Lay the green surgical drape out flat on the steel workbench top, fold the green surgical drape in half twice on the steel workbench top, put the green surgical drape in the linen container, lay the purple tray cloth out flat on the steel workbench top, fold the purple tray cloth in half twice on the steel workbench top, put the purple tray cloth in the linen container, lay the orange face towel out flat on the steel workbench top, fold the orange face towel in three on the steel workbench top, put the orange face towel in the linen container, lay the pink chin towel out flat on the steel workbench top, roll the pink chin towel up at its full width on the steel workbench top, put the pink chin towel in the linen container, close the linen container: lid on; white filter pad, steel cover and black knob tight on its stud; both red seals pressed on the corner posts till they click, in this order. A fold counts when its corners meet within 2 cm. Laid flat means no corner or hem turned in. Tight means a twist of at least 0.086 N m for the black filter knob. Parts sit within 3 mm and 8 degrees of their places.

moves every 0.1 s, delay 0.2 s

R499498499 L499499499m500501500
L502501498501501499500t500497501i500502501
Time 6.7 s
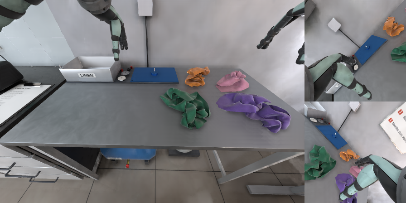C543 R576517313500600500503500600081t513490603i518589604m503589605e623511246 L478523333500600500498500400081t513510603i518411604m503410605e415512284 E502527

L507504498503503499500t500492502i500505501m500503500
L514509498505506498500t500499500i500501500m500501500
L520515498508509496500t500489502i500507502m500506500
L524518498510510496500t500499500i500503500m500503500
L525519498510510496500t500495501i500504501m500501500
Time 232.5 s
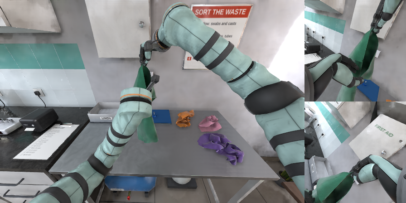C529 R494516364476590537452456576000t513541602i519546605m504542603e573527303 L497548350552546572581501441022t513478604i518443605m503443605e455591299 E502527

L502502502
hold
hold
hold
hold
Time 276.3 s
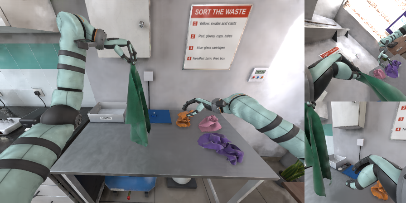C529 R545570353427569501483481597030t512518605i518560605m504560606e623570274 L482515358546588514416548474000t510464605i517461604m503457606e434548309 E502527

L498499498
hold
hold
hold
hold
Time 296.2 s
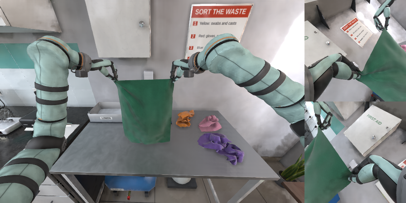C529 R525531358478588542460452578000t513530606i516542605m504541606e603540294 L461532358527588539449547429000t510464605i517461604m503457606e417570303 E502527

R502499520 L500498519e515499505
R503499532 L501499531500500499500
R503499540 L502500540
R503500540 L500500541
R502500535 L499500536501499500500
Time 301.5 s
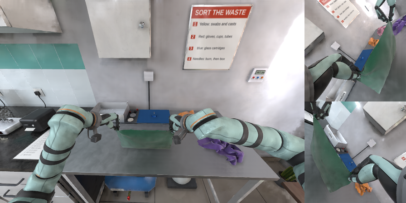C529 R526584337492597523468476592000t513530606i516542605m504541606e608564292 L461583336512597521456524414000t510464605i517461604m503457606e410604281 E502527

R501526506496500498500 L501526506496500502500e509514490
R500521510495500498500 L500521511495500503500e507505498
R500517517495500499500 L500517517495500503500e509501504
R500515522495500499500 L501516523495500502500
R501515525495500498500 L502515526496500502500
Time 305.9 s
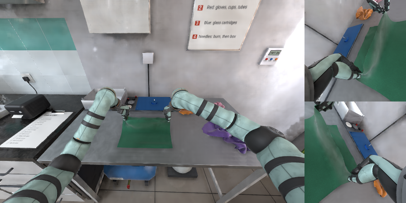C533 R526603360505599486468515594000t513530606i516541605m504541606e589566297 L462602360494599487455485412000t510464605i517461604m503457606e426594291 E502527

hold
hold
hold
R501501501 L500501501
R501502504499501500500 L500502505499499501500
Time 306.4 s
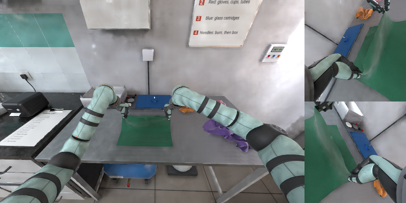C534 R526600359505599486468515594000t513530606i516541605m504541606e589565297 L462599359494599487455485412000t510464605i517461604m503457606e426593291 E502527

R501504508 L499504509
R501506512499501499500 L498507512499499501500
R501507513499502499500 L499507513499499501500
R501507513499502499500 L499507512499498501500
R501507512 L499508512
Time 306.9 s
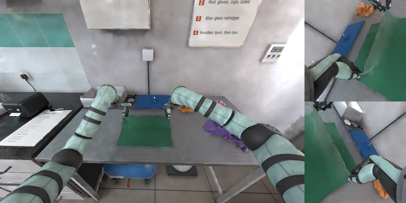C534 R526603364505598484470517594000t513530606i516541605m504541606e586565298 L461602364493599484457483411000t510464605i518460605m503457606e427592292 E502527

R502507512500502500500 L499508512500499501500
R502508512499502499500 L499508512499499501500
R501508512499502499500 L499508512499498501500
R501508512499502499500 L499508513499498501500
R501508512499502500500 L499508513499498501500
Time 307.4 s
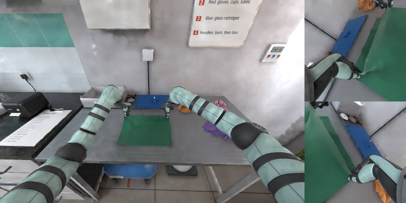C534 R526608372506598481473520594000t514531606i516541605m504541606e579566300 L461607371492598481459480411000t510464605i518460605m503457606e431588295 E502527

R501508512499502500500 L499509512499498501500
R501508512499502499500 L499509511499498501500
R501509511499502499500 L499509511499498501500
R501508510499502499500 L499508511499498501500
R501506507 L500506508
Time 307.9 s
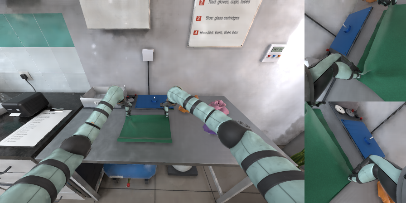C534 R527613379506597477477524594000t514531606i516541605m504541606e569566302 L460613379492597478463476410000t510464605i518460605m503457607e435582299 E502527

R501504504500501499500 L500503504500499501500
L500501500
R501499498
hold
hold
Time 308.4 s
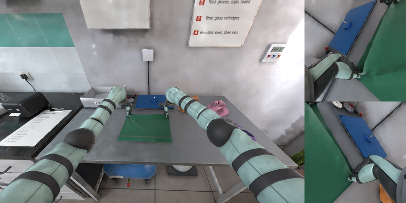C534 R527617382506597476479525595000t514531606i516541605m504541606e559564302 L460616383491597476465475410000t510464605i518460605m503457607e439576301 E502527

R502498499 L499499500
R503498500 L500499501
R503498500 L500498501
R502498499 L499498501
R502498498
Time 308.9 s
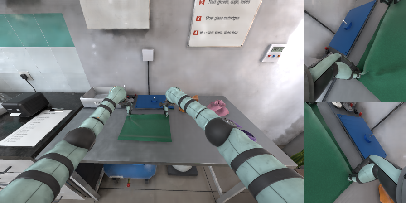C534 R527617383506597476479525595000t514531606i516541605m504541606e557564302 L461616384491597476465475410000t511464605i518461605m503457607e440575302 E502527

hold
R502498497
hold
hold
R502497498 L500497499
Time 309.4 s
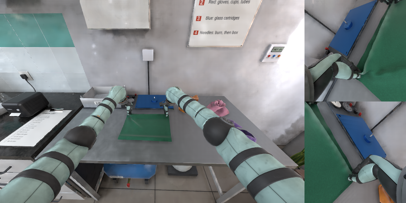C534 R527617384506597476479525595000t514531606i516541605m504541606e555563302 L460616384491597476465475410000t510464605i518460605m503457607e441573302 E502527

R502496500t500518493i500491496m499495497 L500496501t504485494i499508496m501507496
Rt499506497i501502499m499504499 L499496502t503498498i500497500m500499498
R502497497500500500500t499494499i502513501m499513500e477490497 L499496502t502511500i500486502m500489500
R502497497t498492499i502514501m500512500e479491497 L500495500t502513499i500485501m500488499
Rt498490500i502513500m500512500e492497499 Lt501514499i499486499m500489498
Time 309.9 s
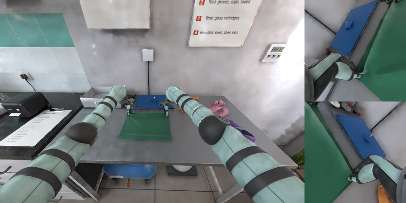C534 R528616385506597475479525595000t514532605i517545605m503545605e548559301 L460616386491597476465474410000t512465604i518456605m503453606e444568304 E502527

Rt499495500i500505500m500505500 Lt500507499i500494499m500496499
Lt500502500i500499500
Ri500499500 Lm500501501
Rt500501500i500499500
R502497495t500499500i500501500m500502500 L499497497t500501500i500499500m500499500
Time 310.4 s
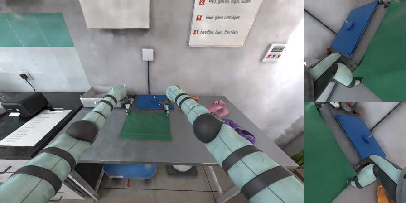C534 R528616385506597476479525595020t512523605i518556606m503555605e545558301 L460615386491597476465475410020t513477604i518444605m503444605e444568304 E502527

R503495495 L498495498
R504491498501500500500m500501500e512502502 L498491499501500500500
R504487499503500501500e531508504 L497488499503500499500
R505488497506500502500e550513503 L496487498506500498500
R506487494511500503500 L496487495511500496500
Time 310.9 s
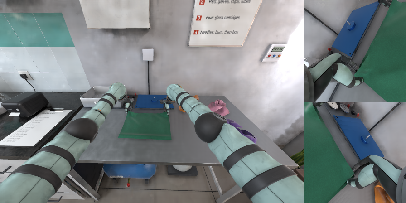C534 R528613386506597477479524595022t512523605i518556606m503557605e547558302 L460613387491597477465476409021t513478604i518444605m503443605e444566304 E502527

R504491491512500503500 L497490492511500495500
R501492491510500503500 L498493491509500496500
R500495494506500502500 L499496493505500497500
R501497497 L499498497502500499500
hold
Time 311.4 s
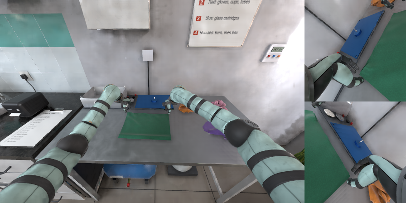C534 R530609385502600494479506598022t512522605i518556606m503556605e574564301 L458609386497600494464494407022t513478604i518444605m503443605e433581299 E502527

hold
L501498498
R500498498
hold
R500498497 L501498496
R500498497
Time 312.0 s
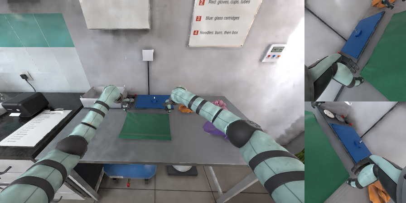C534 R530609385502600495479505598022t512522605i518556606m503556605e575565301 L458608386498600495464494407022t513478604i518444605m503443605e432582298 E502527

L500498498
hold
hold
R491499494500502500500t500498500i500502500m500502500 L496495491502500499500
R481500488501505500500 L490490483504500498500
R469500482502509500500t500492500i500507500m500508500 L481486473506499498500
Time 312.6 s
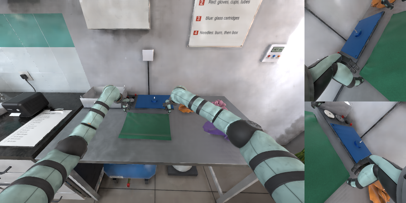C534 R529609384502600495479505598022t512522605i518556606m503556605e576565301 L458608385498600495464495407022t513478604i518444605m503443605e432582298 E502527

R458500477502512500500t500498500i500502500m500502500 L476482465507499497500
R453501475502514500500t500494500i500506500m500506500 L474481461508499497500
R455502476501514500500t500499500i500501500m500501500 L474482462509498497500
R460502478501513500500t500493500i500507500m500506500 L477484464508498496500
R465502480502513500500t501498500i500501500m500501500 L480486466508499496500
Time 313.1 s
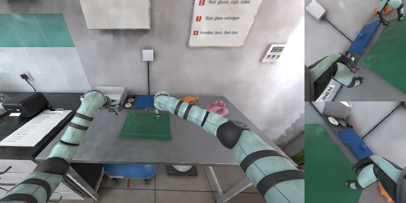C534 R509610373501600498500502600033t512517605i518562606m503563605e568566302 L447600369503599510466510406022t513478604i518444605m503443605e417595287 E502527

R473501484502514501500t501494500i500506500m500506500e471498499 L484488469508499497500e484516473
R482501489502513501500t500499500i500501500m500501500 L488491471508499497500
R491501494501509500500t500493500i500506500m500506500 L493495475506500498500
R498501497501505500500t500489500i500510500m500510500 L497497477504500499500
R501501498t500484500i500516500m500516500 L498498479502501499500
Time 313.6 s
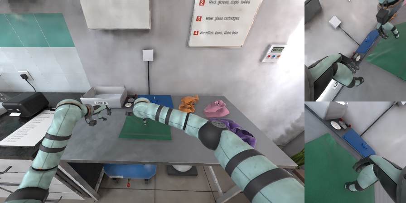C534 R494612365500600501524499597043t513512605i518567606m503568605e553566302 L438594353509596526470528409022t513478604i518444605m503443605e406605270 E502527

R502501498500501500500t500486500i500513500m500513500 L498499480
R501501499i500508499 L498499480501502499500
R501501499 L498499480e497506486
R501501498 L499499480501501500500
R501501499 L499499481501501500500
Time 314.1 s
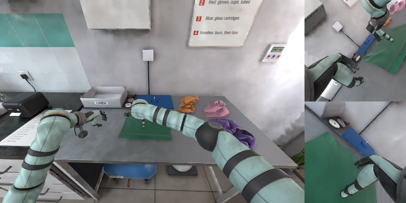C534 R494613365500600501528499596077t513494605i518584606m503584606e550567301 L436594342511595530468532411022t513478604i518444605m503443605e402609260 E501527

R501501499 L499499482501502500500
R501501499 L499498482
L500499483500501499500
R501500498 L500500485501501499500
R502501498 L500499486501502499500e501505489
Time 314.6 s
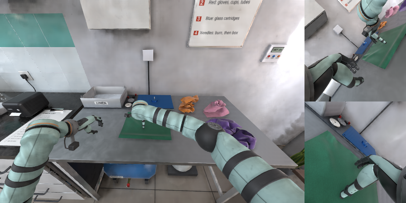C534 R494615365500600501528499596078t513494605i518585605m503584606e550568301 L435595331512594532467534412022t513478604i518444605m503443605e399611250 E502527

R502501499 L500499486501502500500
R501500499 L500500488501501500500
R500500498 L500500489501501499500
R501501498 L500500490501501500500
L500500492501502500500
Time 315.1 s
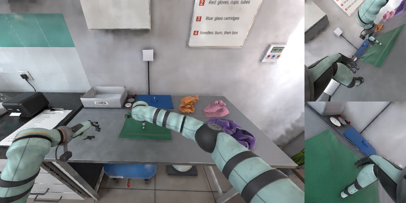C534 R494616365500600501528499596078t513494605i518585605m503584606e550568301 L435595326514593533465536414022t513478604i518444605m503443605e398613245 E502527

R502500499 L500501494501502499500
R501500499 L500501495
R501500499 L501501496501501500500
L501500498
R501499499
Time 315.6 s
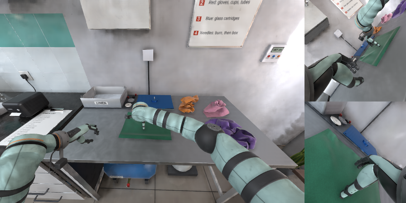C534 R494617365500600501528499596078t513494605i518585605m503584606e550569301 L435596322516593535463538415022t513478604i518444605m503443605e399615240 E502527

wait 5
R502499499 L501499500
hold
hold
L501498499
hold
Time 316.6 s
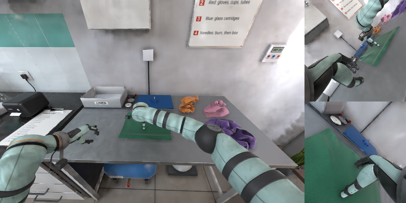C534 R494618365500600501528499596078t513494605i518585605m503584606e550569301 L435597323516592535463538416022t513478604i518444605m503443605e399615239 E502527

hold
R501499499
R501500499
R501501499
hold
R502500498
R502500498
R501501499
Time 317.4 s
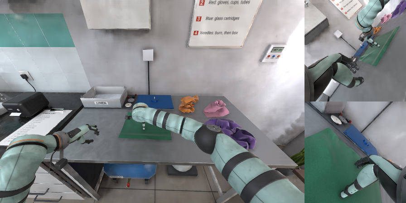C534 R494618365500600501528499596078t513494605i518585605m503584606e550569301 L435597323516592535463538416022t513478604i518444605m503443605e399615239 E502527

R501501497500499500500m500501500
R502500493500498500500t500501500m501501500
R503500487500496500500
R504501481500494500500
R505501480500493500500m500499500
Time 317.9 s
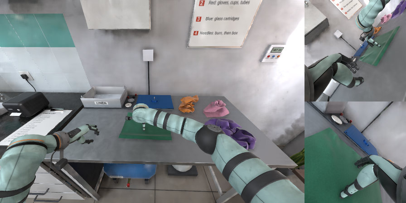C534 R494619364500600501526499597079t513494605i518585605m503585605e551570301 L435597323516592535463538416022t513478604i518444605m503443605e399615239 E502527

R505500482500493500500
R504501486500492500500
R503501491499490500500
R503500495499490500500t499500500
R503500496500490500500
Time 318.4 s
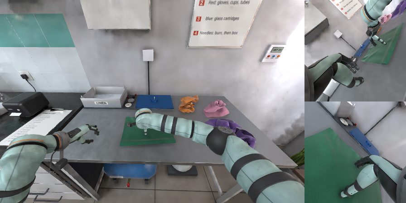C534 R496619356500600502513498599078t513494604i518585605m504585605e561572301 L435597323516592535463538416022t513478604i518444605m503443605e399615239 E502527

R503501497500489500500t499500500m500498500
R503500497500488500500
R503500497500489501500
R502501498500489501500
R502501498500489500500m500499501
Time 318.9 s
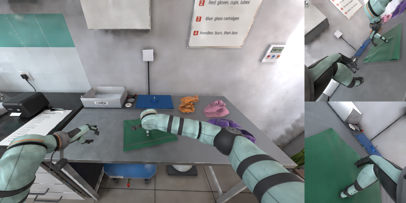C534 R497619355501600501493499600078t513494604i518585605m503585605e567573301 L435597323516592535463538416022t513478604i518444605m503443605e399615239 E502527

R502500497500489500500t498501500
R503500498500489500500
R503501498500488500500
R502501498500491501500
Rm501500500
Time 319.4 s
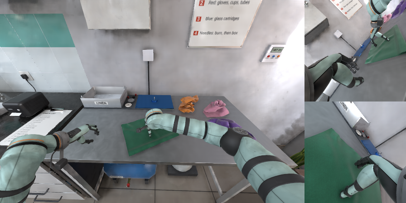C534 R497619354500600501473499596078t512494604i518585605m503584605e572573300 L435597323516592535463538416022t513478604i518444605m503443605e399615239 E502527

hold
hold
R500500499500499500500
R502499499499496500500
R503497499499491500500
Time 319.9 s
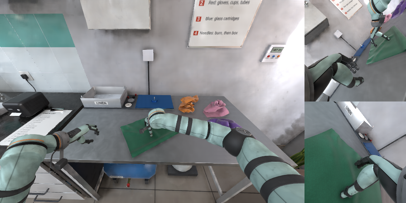C534 R497619354500600501466499594078t512494604i518585605m503584605e574573300 L435597323516592535463538416022t513478604i518444605m503443605e399615239 E502527

R503497498500489500500t500500501
R503499498500489500500
R503500498500489500500t501500500
R502500497500489501500
R502501497500489501500
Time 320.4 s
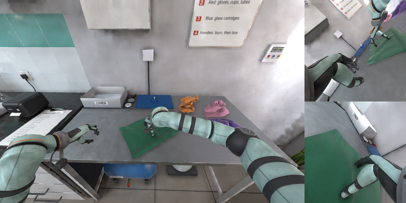C534 R498619354500600501450500587078t512494604i518585605m504584605e576573299 L434597323516592535463538416022t513478604i518444605m503443605e399615239 E502527

R502501498500489500500
R502501498500489500500
R502501498499489500500
R502500498499489500500
R502501498500489500500t499501500
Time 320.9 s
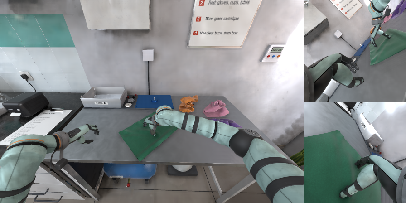C534 R498619353499600501433499574079t513494604i518585605m504585605e579573299 L434597323516592535463538416022t513478604i518444605m503443605e399615239 E502527

R502501498500489500500
R502500497500489500500
R502501497500489500500
R503501497499489500500
R503500497499489500500t499500500
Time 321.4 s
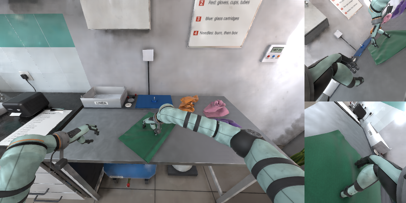C534 R498619353499600501419499559078t513494604i518585605m503585605e580573299 L434597323516592535463538416022t513478604i518444605m503443605e399615239 E502527

R502501497500489500500
R502501495500489500500
R503500493500489500500
R503501491500490500500t499500500
R503501488499490500500
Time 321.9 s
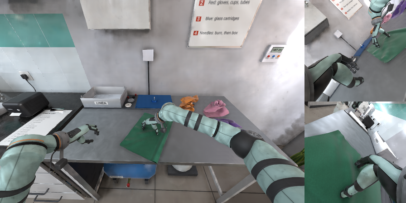C534 R499619351499600500409499541078t512494604i518585605m503585605e580574298 L434597323516592535463538416022t513478604i518444605m503443605e399615239 E502527

R502500485499491500500
R501501484500494500500t501500500
R501501485500497500500m500499500
R501500488m500499500
R501500492t502501501m500499501
